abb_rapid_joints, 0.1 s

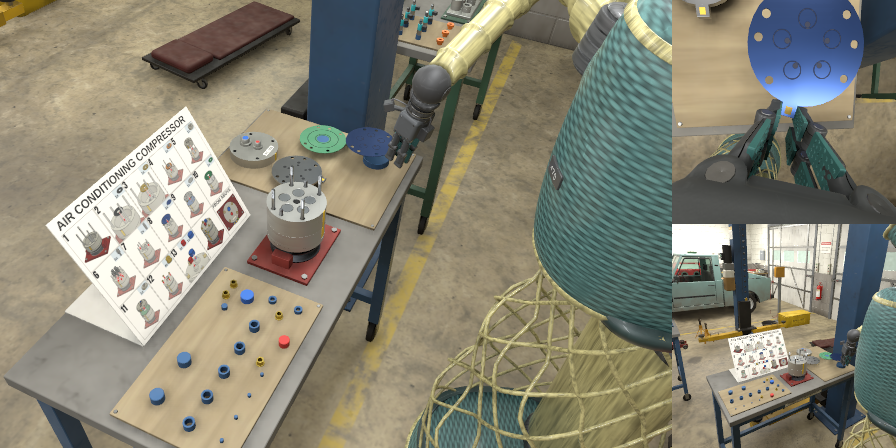R joints 102 97 43 141 47 70 94, 390 -452 86, 18 -13 -98, -64 -77 -1, 17. Torso joints 827. Camera 567 761 991, -2 -72 -69, -100 -4 7
MoveAbsJ [102.5,96.8,42.6,140.9,47.0,69.9,94.2], vmax, fine, tool0;
g_MoveTo 17.1;
Set_torso [827.5];

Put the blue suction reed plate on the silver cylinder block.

MoveAbsJ [105.6,90.4,44.8,142.1,51.9,73.6,98.9], vmax, fine, tool0;
g_MoveTo 0.0;
